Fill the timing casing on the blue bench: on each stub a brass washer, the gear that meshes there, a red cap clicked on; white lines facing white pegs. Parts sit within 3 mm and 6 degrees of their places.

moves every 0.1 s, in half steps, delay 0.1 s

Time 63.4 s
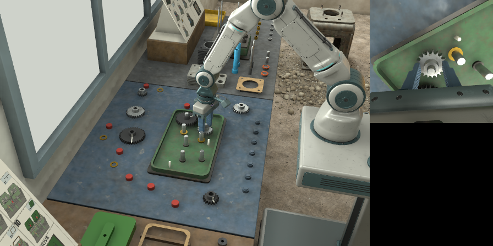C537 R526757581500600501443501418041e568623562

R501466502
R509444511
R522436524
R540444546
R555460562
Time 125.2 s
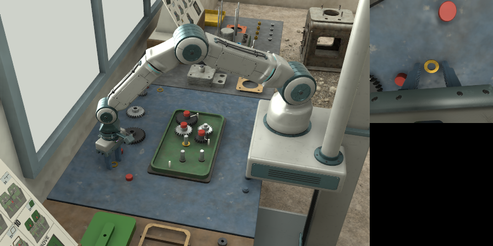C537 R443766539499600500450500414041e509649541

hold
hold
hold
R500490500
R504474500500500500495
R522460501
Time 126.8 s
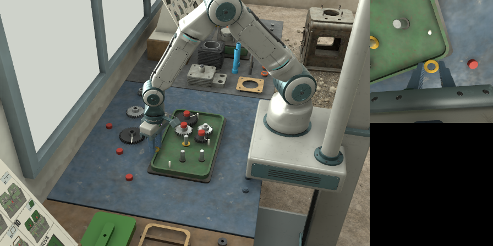C537 R486749541499600500450500414028e536615542

R588496505
R566502504
R544508503
R524510501
hold
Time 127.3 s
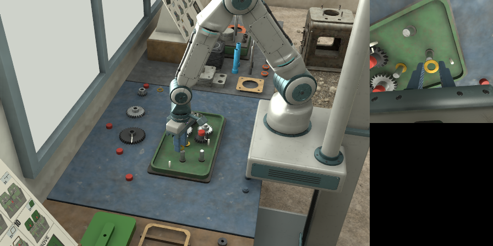C537 R503749541499600500450500414028e542611542

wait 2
R500500500
hold
R500502500
R500506500
R500510500
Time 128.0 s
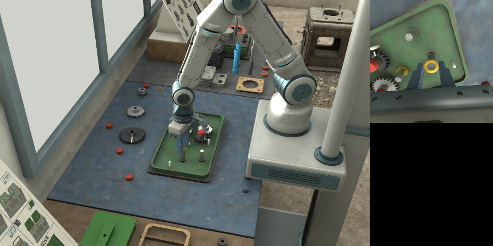C537 R504750541499600500450500414028e541611542

R500510500
R500512500
R500512500
R500512500
R500512500
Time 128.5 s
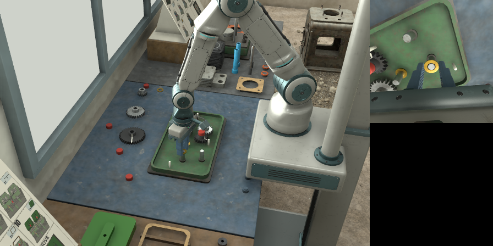C537 R504753541499600500450500414028e538613542

R500512500
R500512500
R500512500
R500512500
R500512500
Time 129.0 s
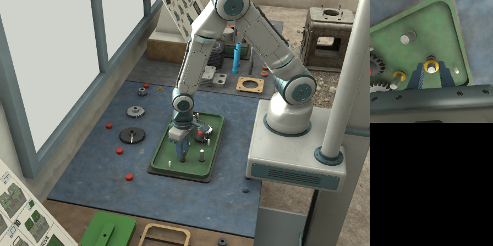C537 R504757541499600500450500414028e536615542

R500512500
R500512500
R500512500
R500512500
R500512500
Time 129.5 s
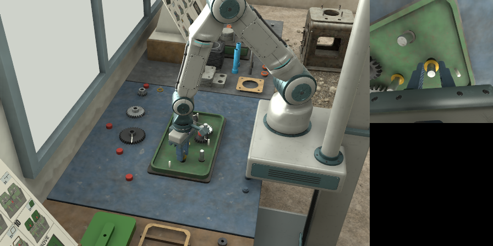C537 R504760541499600500450500414028e533617542

R500512500
R500508500
hold
hold
R500500500500500500514
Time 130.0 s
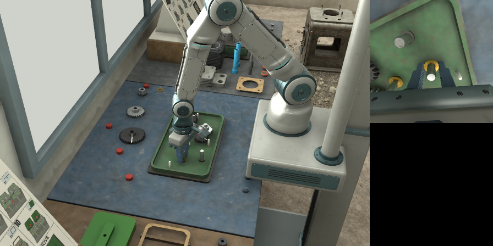C537 R504761541499600500450500414028e532619542

R500500500500500500513
hold
hold
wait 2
R501480502
R501458502
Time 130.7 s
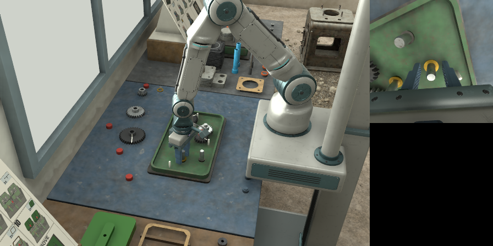C537 R504761541499600500450500414041e533618542

R499432506
R498420515
R491422546
R485436578
R476456602499500498500
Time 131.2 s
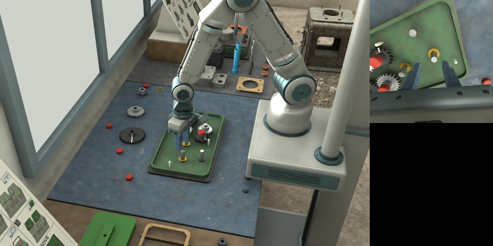C537 R503744547499600500450500414041e547607548

R476474609
R475490612
R476500614
R474504615
R474508615
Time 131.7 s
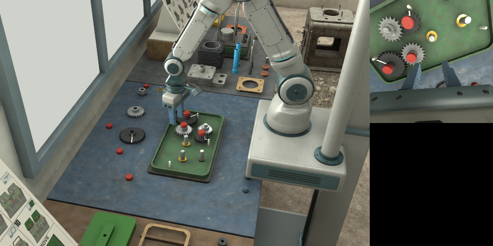C537 R497739575500600500450500414041e545609562

R474512615
R476516614
R475516612
R475518612
R475522612
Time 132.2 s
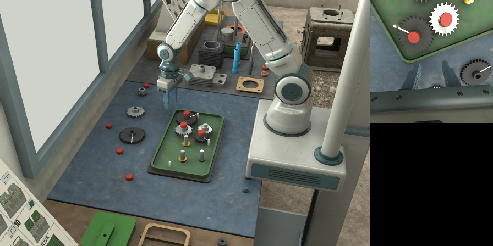C537 R491743604500600500450500414041e539616578

R477524611
R477526611
R477528611
R477530611
R476532609
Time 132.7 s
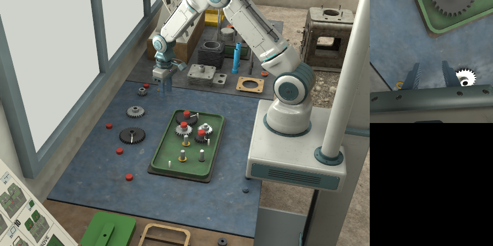C537 R486749632500600500450500414041e533630594

R475536607
R477540604
R481540591
R485536575
R489532551
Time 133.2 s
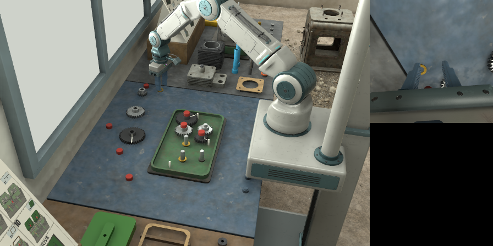C537 R481759657501600500450500414041e530648609

R493526530
R496516512
hold
R500500500
hold
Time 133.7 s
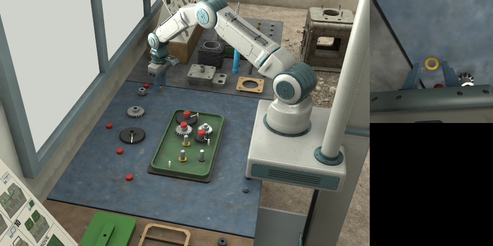C537 R480763663500600500450500414041e529653611

hold
R500502500
R500506500
R500510500
R500512500
R500512500
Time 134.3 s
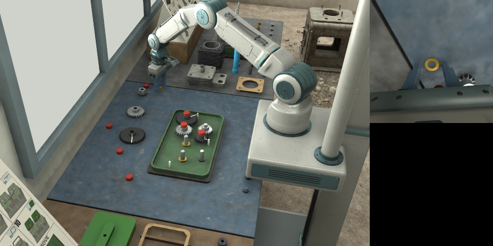C537 R480765663500600500450500414041e529654612

R500512500
R498512501
R498512501
R500500500
hold
